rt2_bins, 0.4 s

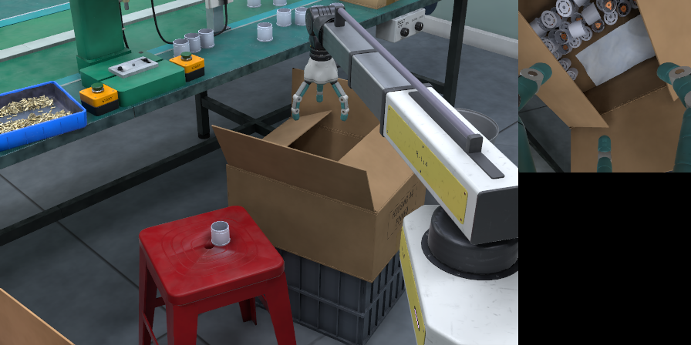R 270 -789 658, 0 -1 -100, 2 100 -1, 125, tips 0 -71 146, 61 35 147, -61 35 147. Camera 338 959 1513, 5 -86 -51, -100 -4 -2

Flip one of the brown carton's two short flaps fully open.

0 128 128 96 128 128 128 31 128 128 128 128 128 128 128 128 128
